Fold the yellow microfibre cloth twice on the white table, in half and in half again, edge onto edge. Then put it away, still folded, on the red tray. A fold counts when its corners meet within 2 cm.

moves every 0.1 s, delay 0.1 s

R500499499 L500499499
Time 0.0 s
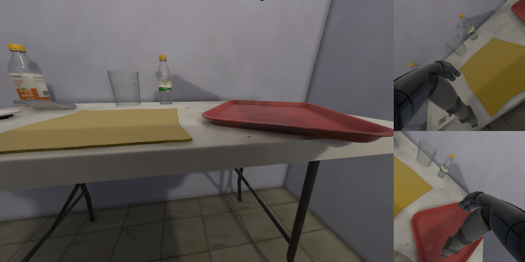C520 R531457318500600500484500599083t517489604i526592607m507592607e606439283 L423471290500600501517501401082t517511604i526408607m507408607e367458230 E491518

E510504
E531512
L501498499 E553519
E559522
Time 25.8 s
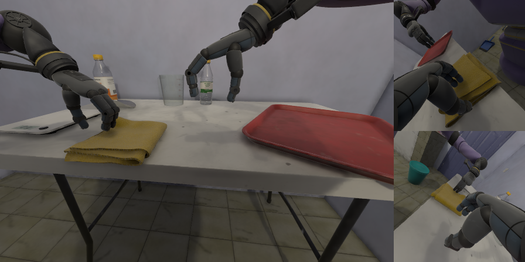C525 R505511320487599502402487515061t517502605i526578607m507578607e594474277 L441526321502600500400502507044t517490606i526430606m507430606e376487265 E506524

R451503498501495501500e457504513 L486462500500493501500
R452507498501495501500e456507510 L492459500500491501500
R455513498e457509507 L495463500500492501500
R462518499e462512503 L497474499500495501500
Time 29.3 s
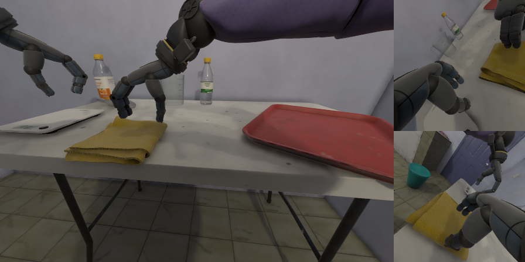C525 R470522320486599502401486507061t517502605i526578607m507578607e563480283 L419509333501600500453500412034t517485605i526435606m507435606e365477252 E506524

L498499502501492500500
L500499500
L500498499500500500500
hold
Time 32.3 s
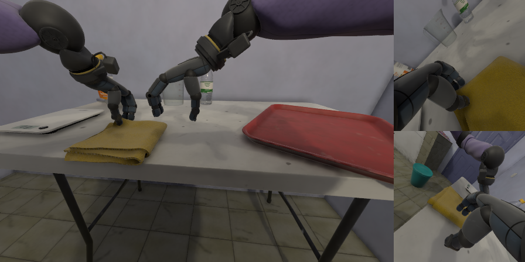C525 R488521319486599502401486507061t517502605i526578607m507578607e580480281 L449529338500600495492495400022t517478606i526441607m507441607e383487274 E506524

L500498495t500495500i500505500m500505500
L500498496t500494500i500505500m500505500
L500499496t500494500i500505500m500505500
L500499496t500494500i500505500m500505500
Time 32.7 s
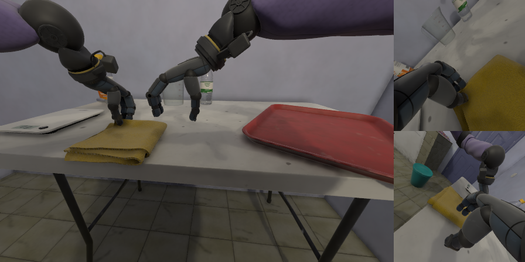C525 R488521319486599502401486507061t517502605i526578607m507578607e580480281 L449529336500600494492494401010t517472606i526447607m507447607e383487273 E506524

Lt500494500i500505500m500505500
L500498497t500493500i500506500m500506500
L500498496t500492499i500506499m500506499
Lt500497499i500507499m500507499
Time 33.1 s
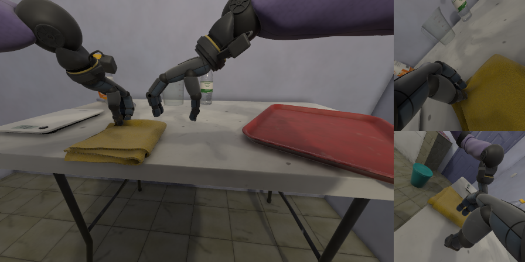C525 R488521319486599502401486507061t517502605i526578607m507578607e580480281 L448529335500600494492494401002t517469607i526451608m507451608e382487273 E506524

L501498498t500497498i500508498m500503498
Lt500494498i500505498m500504498
L501497498t501481494i500510495m500507497
L501496499t503469487i500517490m500511494
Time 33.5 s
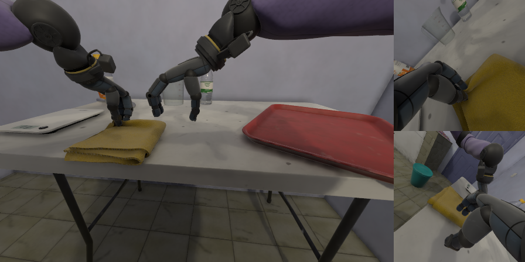C525 R488521319486599502401486507061t517502605i526578607m507578607e580480281 L448529335500600493492494401001t517470607i526453608m507453608e382487273 E506524

L499490499t504462481i500523486m500514493
L498484499e501491502
L497482499
L496484498i500523485
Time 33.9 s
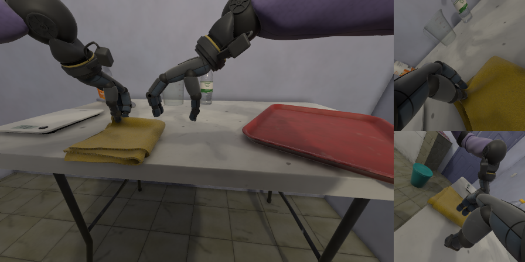C525 R488521319486599502401486507061t517502605i526578607m507578607e580480281 L448526335500600493492493401000t517468607i526453608m507453608e382485273 E506524

L497490499
R500499499 L499495499
hold
hold
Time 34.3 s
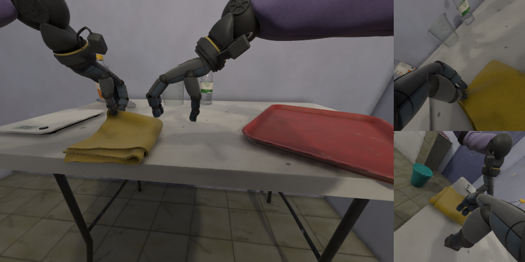C525 R488521319486599502401486507061t517502605i526578607m507578607e580480281 L447522335500600493492493401000t517467607i526453608m507453608e381483272 E506524

L497502499
L494506499
L494509499
L497509499
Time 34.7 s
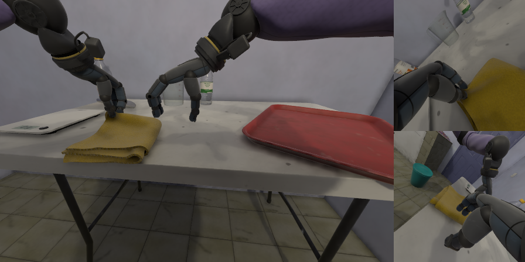C525 R488521319486599502401486507061t517502605i526578607m507578607e580480281 L445524335500600493492493401000t517467607i526453608m507453608e380484271 E506524

L498509499
L499509499
L500505499
hold
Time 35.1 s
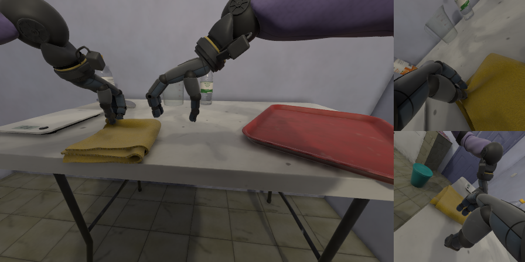C525 R488521319486599502401486507061t517502605i526578607m507578607e580480281 L444528335500600493492493401000t517467607i526453608m507453608e379486270 E506524

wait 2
L501498500i500522486
L501498502t502475488i500514490m500507495
L501498503t500497497i500497497m500494498
L501498502t499514499i500486499m500489499
